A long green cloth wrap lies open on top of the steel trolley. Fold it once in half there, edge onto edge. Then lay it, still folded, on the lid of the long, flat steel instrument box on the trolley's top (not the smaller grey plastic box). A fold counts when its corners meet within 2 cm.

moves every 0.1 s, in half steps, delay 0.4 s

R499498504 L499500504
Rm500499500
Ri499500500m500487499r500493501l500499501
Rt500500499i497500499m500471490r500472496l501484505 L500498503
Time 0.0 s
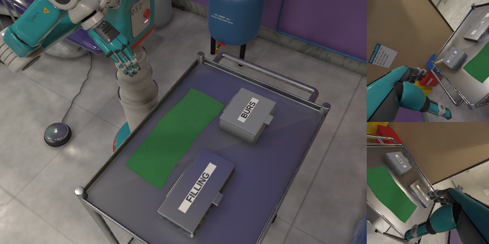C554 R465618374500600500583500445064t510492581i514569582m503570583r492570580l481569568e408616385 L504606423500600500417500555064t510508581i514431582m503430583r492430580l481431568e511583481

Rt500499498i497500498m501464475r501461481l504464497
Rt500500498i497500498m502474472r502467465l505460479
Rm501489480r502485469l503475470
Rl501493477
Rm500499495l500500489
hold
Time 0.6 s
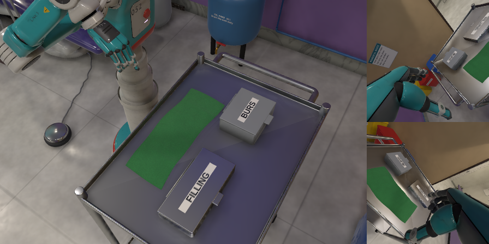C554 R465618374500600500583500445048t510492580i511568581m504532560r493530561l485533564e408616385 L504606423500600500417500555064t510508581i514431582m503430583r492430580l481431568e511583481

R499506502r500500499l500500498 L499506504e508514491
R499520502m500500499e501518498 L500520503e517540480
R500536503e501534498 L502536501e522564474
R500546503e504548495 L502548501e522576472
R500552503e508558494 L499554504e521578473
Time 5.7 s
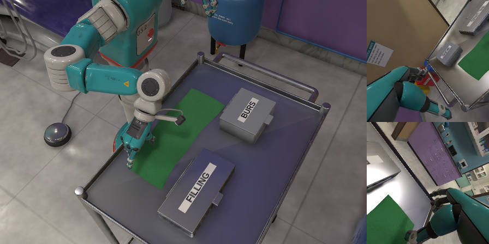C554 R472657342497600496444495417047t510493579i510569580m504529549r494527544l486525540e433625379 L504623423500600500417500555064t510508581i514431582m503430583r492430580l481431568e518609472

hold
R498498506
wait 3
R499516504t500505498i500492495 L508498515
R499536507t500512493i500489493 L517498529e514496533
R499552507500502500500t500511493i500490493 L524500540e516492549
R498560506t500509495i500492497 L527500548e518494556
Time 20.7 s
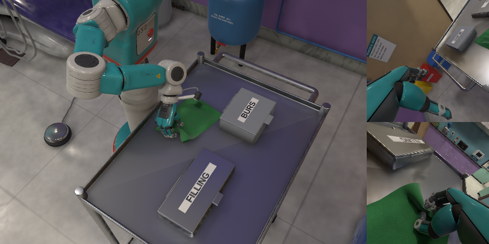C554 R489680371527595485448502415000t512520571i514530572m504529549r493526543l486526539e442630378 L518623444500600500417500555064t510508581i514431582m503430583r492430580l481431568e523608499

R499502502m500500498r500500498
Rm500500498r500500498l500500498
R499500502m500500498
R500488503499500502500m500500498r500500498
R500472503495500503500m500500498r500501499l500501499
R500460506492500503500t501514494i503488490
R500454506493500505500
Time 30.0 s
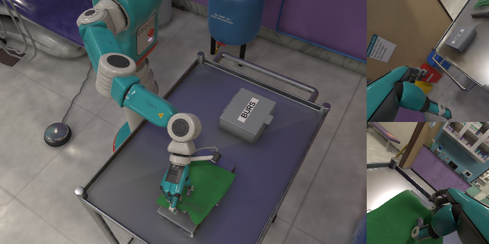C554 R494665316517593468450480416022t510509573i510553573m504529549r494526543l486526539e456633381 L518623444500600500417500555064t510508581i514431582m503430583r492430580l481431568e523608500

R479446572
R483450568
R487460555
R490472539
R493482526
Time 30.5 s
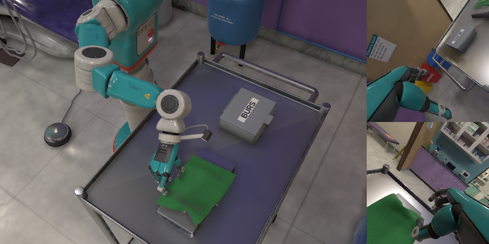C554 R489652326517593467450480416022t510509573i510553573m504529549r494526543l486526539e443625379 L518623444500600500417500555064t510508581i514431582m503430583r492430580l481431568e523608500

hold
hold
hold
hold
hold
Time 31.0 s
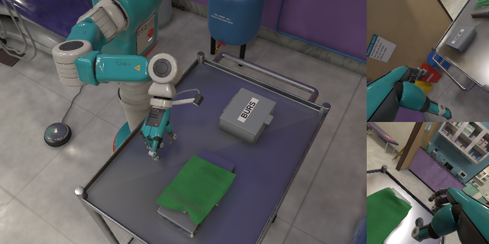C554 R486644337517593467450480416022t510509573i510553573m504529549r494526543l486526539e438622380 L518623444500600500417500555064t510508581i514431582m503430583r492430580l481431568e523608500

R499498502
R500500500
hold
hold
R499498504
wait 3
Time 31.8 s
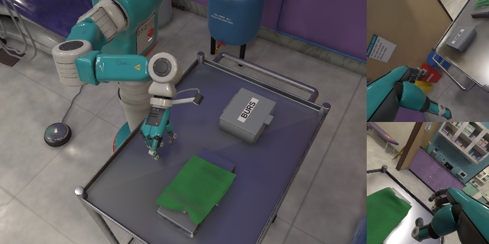C554 R486645336517593468450480416022t510509573i510553573m504529549r494526543l486526539e438622380 L518623444500600500417500555064t510508581i514431582m503430583r492430580l481431568e523608500

hold
hold
hold
hold
hold
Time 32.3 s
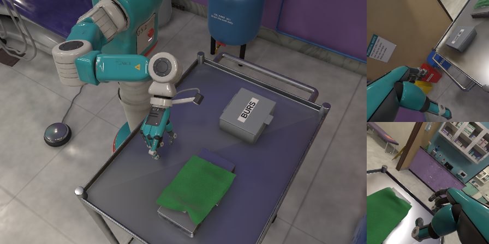C554 R486645336517593468450480416022t510509573i510553573m504529549r494526543l486526539e438622380 L518623444500600500417500555064t510508581i514431582m503430583r492430580l481431568e523608500

hold
hold
hold
hold
hold
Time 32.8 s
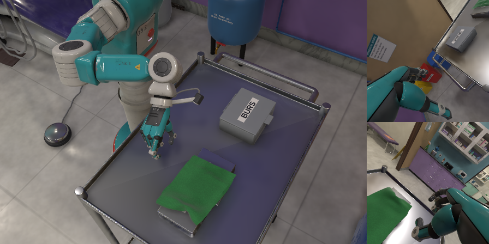C554 R486645336517593468450480416022t510509573i510553573m504529549r494526543l486526539e438622380 L518623444500600500417500555064t510508581i514431582m503430583r492430580l481431568e523608500

done
